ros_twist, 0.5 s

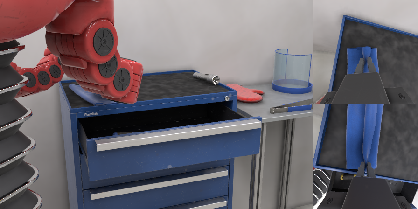R 629 127 1003, 29 1 -96, 81 -54 24, 8. L 763 334 1002, 49 22 -85, 77 -56 30, 12. Camera -561 -686 1399, 85 43 -30, 45 -89 -1

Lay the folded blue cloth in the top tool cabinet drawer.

right_twist: {linear: {x: -0.022, y: 0.013, z: 0.006}, angular: {x: -0.08, y: 0.02, z: -0.06}}
right_gripper: {position: 0.047}
left_twist: {linear: {x: -0.023, y: 0.016, z: 0.008}, angular: {x: -0.05, y: -0.02, z: -0.09}}
left_gripper: {position: 0.047}
